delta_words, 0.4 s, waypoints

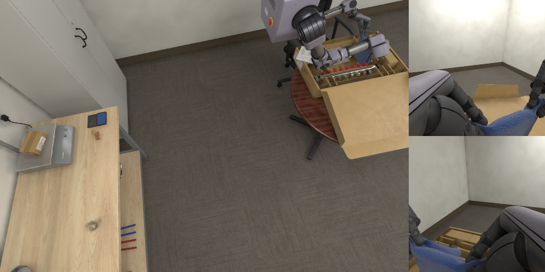R 1004 1132 1166, -7 76 65, 95 -15 28, 0, tips 13 34 125, 21 50 125, 5 45 63, -12 43 56, -28 40 51. L 980 1131 1283, 14 76 -64, -99 16 -3, 0, tips 8 -40 125, 21 -54 127, 5 -44 67, -12 -41 59, -28 -39 54. Base. Camera 1386, -8 89 44, 100 9 0

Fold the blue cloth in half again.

R down 1 near 1t503516494i499487494m500500500r500500500l501499502 L down 1 near 1 tipaway 0t507487497i499510497m500500499r500500499l500500499 B507511509
